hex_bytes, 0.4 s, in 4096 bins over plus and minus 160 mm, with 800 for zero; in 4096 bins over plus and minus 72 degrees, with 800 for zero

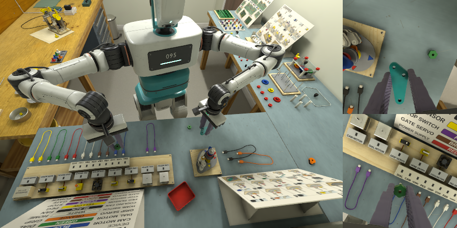R -205 585 262, 0 100 0, -92 0 -38, 23. L 185 672 396, 0 100 1, -52 0 85, 33. Base. Camera 782, 2 81 59, 100 -2 0

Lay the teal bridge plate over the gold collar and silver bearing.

800800800800800800FEFAA94BC5688057FE696FF8800800800
